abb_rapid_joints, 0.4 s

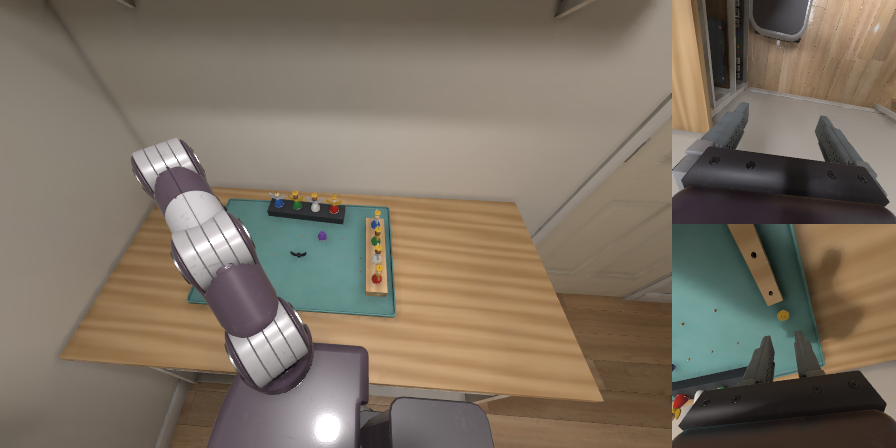R joints 49 47 18 75 -18 34 65, 360 -597 890, -4 -21 -98, 98 -18 -1, 31. L joints -16 3 28 95 0 54 16, 405 88 1074, 0 0 -100, 0 100 0, 94. Torso joints 727. Base. Head -86 52. Camera -52 -77 1596, 4 -61 -79, -100 -7 0
T_ROB_R: MoveAbsJ [49.5,46.6,18.4,75.2,-17.7,33.5,64.9], vmax, fine, tool0;
T_ROB_R: g_MoveTo 30.6;
T_ROB_L: MoveAbsJ [-16.2,2.6,27.7,95.4,0.0,54.2,16.2], vmax, fine, tool0;
T_ROB_L: g_MoveTo 94.0;
Set_torso [727.2];
Set_base [0.0,0.0,0.0];
Set_head [-85.9,52.1];

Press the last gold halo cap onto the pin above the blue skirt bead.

T_ROB_R: MoveAbsJ [49.3,50.4,19.6,73.1,-18.9,30.6,66.6], vmax, fine, tool0;
T_ROB_L: MoveAbsJ [-16.2,2.6,27.7,95.5,0.0,54.2,16.2], vmax, fine, tool0;
Set_base [0.0,0.1,0.0];
Set_head [-85.8,52.1];
